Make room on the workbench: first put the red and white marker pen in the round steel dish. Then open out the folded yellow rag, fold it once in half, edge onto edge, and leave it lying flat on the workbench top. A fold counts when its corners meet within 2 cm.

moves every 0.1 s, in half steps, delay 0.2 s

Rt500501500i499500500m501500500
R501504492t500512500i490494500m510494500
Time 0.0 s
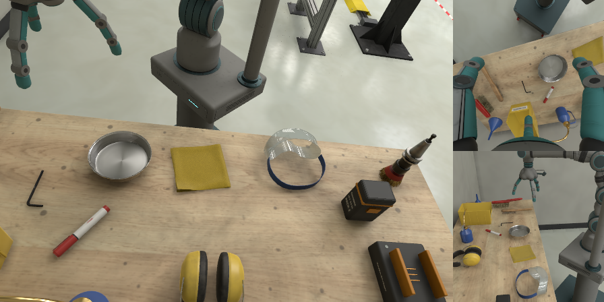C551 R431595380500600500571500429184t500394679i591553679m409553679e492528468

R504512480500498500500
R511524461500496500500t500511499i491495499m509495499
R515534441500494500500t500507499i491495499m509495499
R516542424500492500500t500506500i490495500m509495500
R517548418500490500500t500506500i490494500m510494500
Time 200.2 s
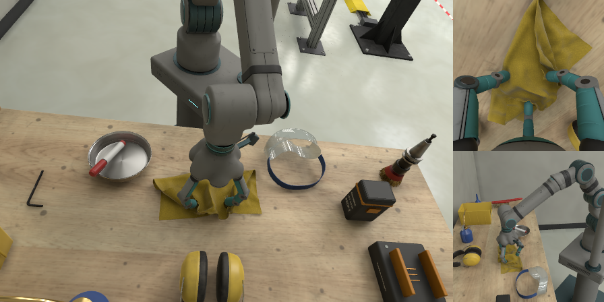C551 R514659342500600498515498401064t500455676i535520675m465520675e508539438

Rt500500503i503502504m497502504
Ri504502503m496502503
Ri503502502m497502502
hold
Ri502501501m499501501
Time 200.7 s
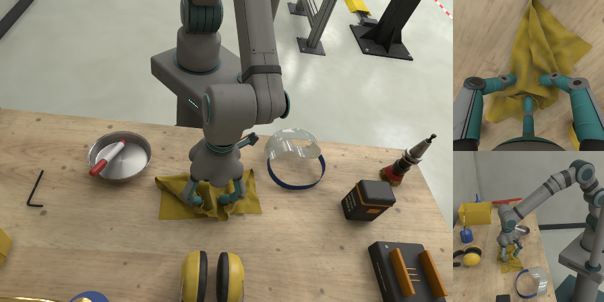C551 R514659342500600498515498401057t500462677i533519677m467519678e508539438

Rt500499501m499501501
R500500500i502501501m498501501
hold
Rt500499501i502501501
R500500502
hold
R500500500
R500498500
hold
R500498500
R500498500
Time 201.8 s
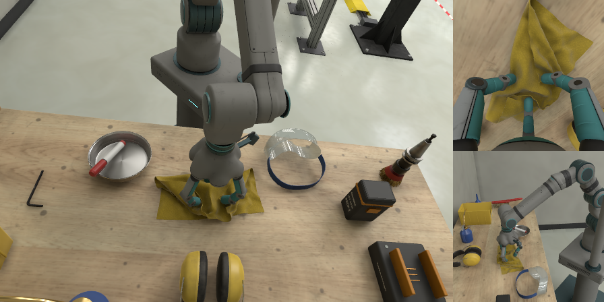C551 R514658342500600497515497401060t500460679i535520678m465520678e508538439

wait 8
Rt500499500
R500500500t500498501i501501501m498501501
R500502498t500497501i502501501m497502501
R500504498t500497500
R500504500t500497500i502501500
hold
Rt500495500i505503500m497502500
R500502500t500494500i505503500m496502500
Rt500494500i505503500m496502500
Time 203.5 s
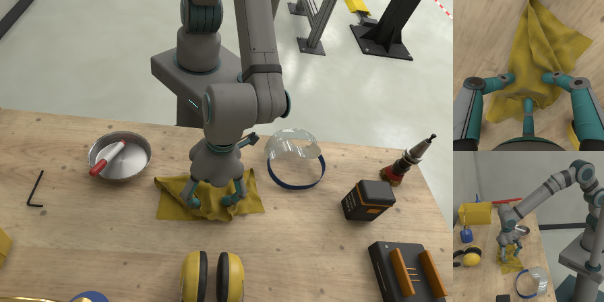C551 R515658342500600497515497401066t500457679i537521679m463522679e508538439

hold
Rt500495501i505503501m496503500
R500502500m496502500
Rt500493501i506504501m494504500
R500504500t500494500i505504500m497502500
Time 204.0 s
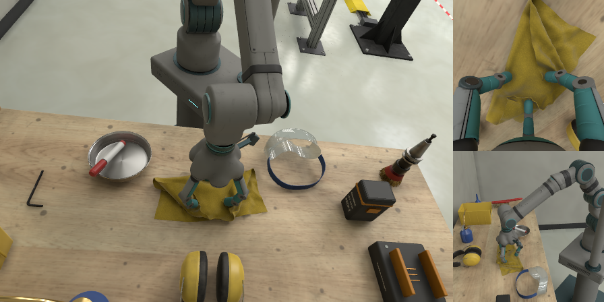C551 R515658342500600497515497401079t500450679i543525679m458525679e508539438

R500504500t500492500i507505500m497501500
R500502500m499500500
R500502498t500492500i507504500m497501500
hold
R500502500i504502500
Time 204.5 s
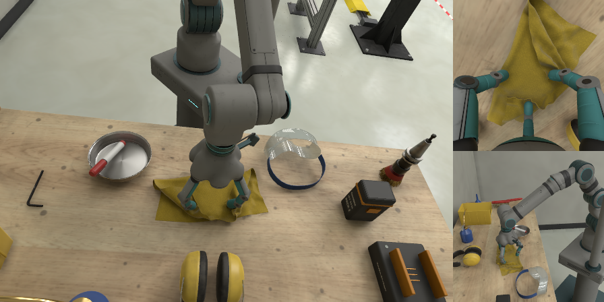C551 R515658341500600497515497401092t500443679i550529679m454526679e509539438

Rt500502500i497498500m504498500
Rt500510499i488493498m512493497
Rt500518497i478487495m521488494
Rt500520495i476486493m523487492
Rt500513498i486492497m513493497
Ri496498501m504498501
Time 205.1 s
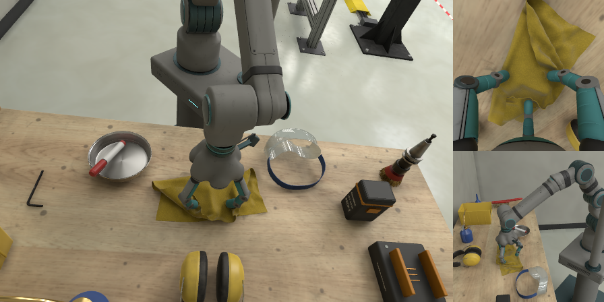C551 R515659341500600498515498401058t500456676i533519675m470517674e509539438

Rt500501502i503501503m498502503
Rt500500502i503502503m497502503
Rt500499502i503501502
Rm498501502
Ri501501501
Rt500504499i496498499m504497499
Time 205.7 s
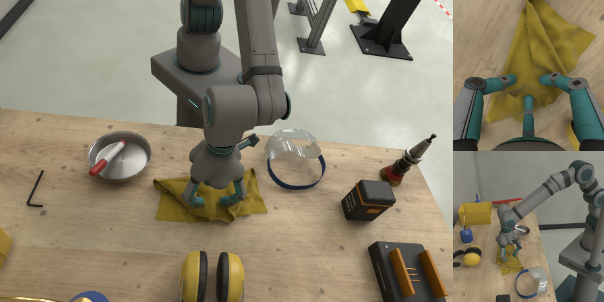C551 R515659341500600497515497401052t500461677i532518677m472516677e509539438

Rt500512496i485492494m515491494
Rt500521492i476486488m524486487
Rt500519492i477487488m522487487
Rt500511497i488493495m512493494
Rt500500503i501501504m499501504
R500498500t500494506i506505507m494505508
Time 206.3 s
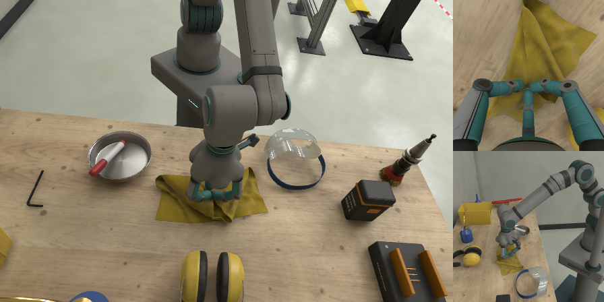C551 R515659341500600497515497401004t500483669i510505667m493503666e509539438

R500494500t500494505i507505506m493505507
R500488500t500499503i504502505m497502505
R500482500t500502502m499501503
R500478500t500501502i501500503m500500503
R500474500t500495502i506504503m490506503
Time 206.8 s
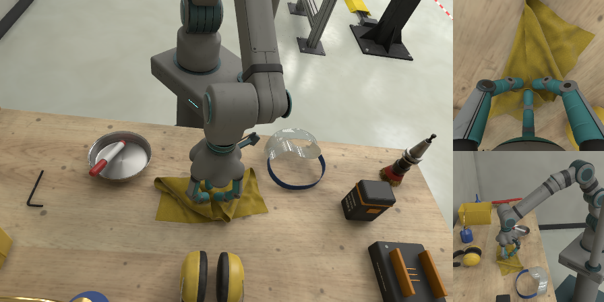C551 R515657341500600497515497401017t500479677i517510676m487507675e508538439

R500476500t500485502i514508503m482510503
R500482500t500486501
hold
hold
hold
